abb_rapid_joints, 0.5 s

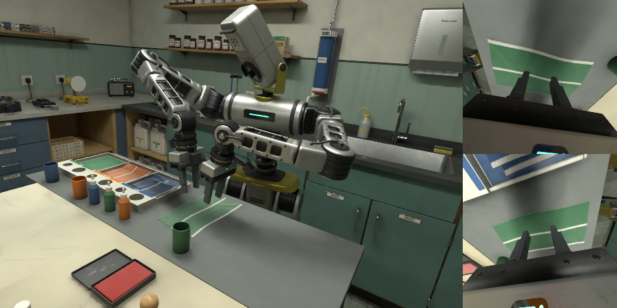R joints 127 34 -134 122 -71 48 172, 366 -116 68, 3 17 -99, -98 20 0, 41. L joints 81 18 -81 102 86 -88 -18, 384 -23 68, -4 -17 -98, 98 -20 0, 42. Torso joints 427. Base. Camera 1086 343 466, -87 -39 -31, -43 90 7
T_ROB_R: MoveAbsJ [127.1,34.3,-134.5,122.5,-71.1,48.0,171.9], vmax, fine, tool0;
T_ROB_R: g_MoveTo 41.3;
T_ROB_L: MoveAbsJ [80.9,17.6,-81.2,101.7,85.9,-88.2,-18.2], vmax, fine, tool0;
T_ROB_L: g_MoveTo 42.3;
Set_torso [427.0];
Set_base [0.0,0.0,0.0];

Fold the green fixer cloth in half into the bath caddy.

T_ROB_R: MoveAbsJ [127.3,34.7,-134.7,122.8,-71.3,47.9,171.9], vmax, fine, tool0;
T_ROB_L: MoveAbsJ [80.9,17.2,-81.2,101.4,85.9,-88.2,-18.1], vmax, fine, tool0;
T_ROB_L: g_MoveTo 42.8;
Set_base [0.0,0.0,1.3];
